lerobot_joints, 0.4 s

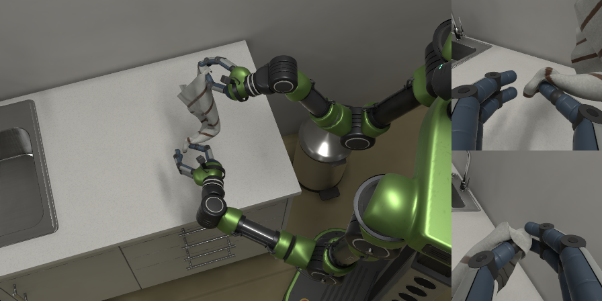R joints -23 20 124 5 -88 63, 661 -42 472, 97 -13 -21, 2 -79 61, 0, tips 0 -4 146, 12 6 147, -12 5 147. L joints 5 3 97 74 -72 26, 652 111 234, 88 -37 -28, -39 -92 0, 27, tips 0 24 146, 12 -21 147, -12 -19 147. Torso joints 816. Camera 148 768 1951, 21 -38 -90, -88 -48 -1
{"right_j1.pos": -22.8, "right_j2.pos": 19.7, "right_j3.pos": 124.4, "right_j4.pos": 5.3, "right_j5.pos": -87.7, "right_j6.pos": 62.5, "right_grip.pos": 0, "right_thumb_x.pos": 0.0, "right_thumb_y.pos": -3.8, "right_thumb_z.pos": 146.2, "right_index_x.pos": 11.5, "right_index_y.pos": 6.0, "right_index_z.pos": 147.5, "right_middle_x.pos": -11.5, "right_middle_y.pos": 4.9, "right_middle_z.pos": 146.8, "left_j1.pos": 5.4, "left_j2.pos": 2.9, "left_j3.pos": 97.2, "left_j4.pos": 73.5, "left_j5.pos": -72.5, "left_j6.pos": 25.6, "left_grip.pos": 21, "left_thumb_x.pos": 0.0, "left_thumb_y.pos": 24.0, "left_thumb_z.pos": 145.7, "left_index_x.pos": 11.5, "left_index_y.pos": -20.9, "left_index_z.pos": 147.0, "left_middle_x.pos": -11.5, "left_middle_y.pos": -18.9, "left_middle_z.pos": 146.6, "t1.pos": 815.8}

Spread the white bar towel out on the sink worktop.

{"right_j1.pos": -25.1, "right_j2.pos": 22.1, "right_j3.pos": 123.3, "right_j4.pos": 1.2, "right_j5.pos": -89.7, "right_j6.pos": 64.0, "right_grip.pos": 0, "right_thumb_x.pos": 0.0, "right_thumb_y.pos": 19.6, "right_thumb_z.pos": 132.0, "right_index_x.pos": 11.5, "right_index_y.pos": -13.1, "right_index_z.pos": 137.9, "right_middle_x.pos": -11.5, "right_middle_y.pos": -13.1, "right_middle_z.pos": 137.8, "left_j1.pos": 5.4, "left_j2.pos": 1.3, "left_j3.pos": 96.9, "left_j4.pos": 74.0, "left_j5.pos": -71.4, "left_j6.pos": 23.9, "left_grip.pos": 35, "left_thumb_x.pos": 0.0, "left_thumb_y.pos": 30.9, "left_thumb_z.pos": 145.6, "left_index_x.pos": 11.5, "left_index_y.pos": -29.9, "left_index_z.pos": 147.0, "left_middle_x.pos": -11.5, "left_middle_y.pos": -30.8, "left_middle_z.pos": 145.9, "t1.pos": 815.8}
